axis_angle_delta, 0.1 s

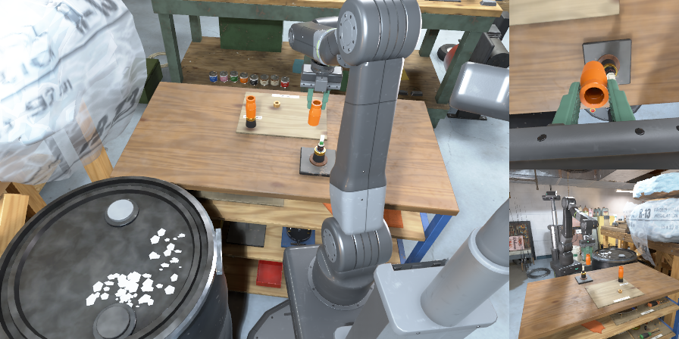R 520 -15 1066, 1 0 -100, -23 -97 0, 31. Base. Camera -325 259 1725, 67 -7 -74, -10 -99 0

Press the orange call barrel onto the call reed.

position: -3.5 -2.1 -0.2; rotation: -0.58 0.82 -0.03 0.3; gripper: 2.1
base: 0.0 0.0 0.0
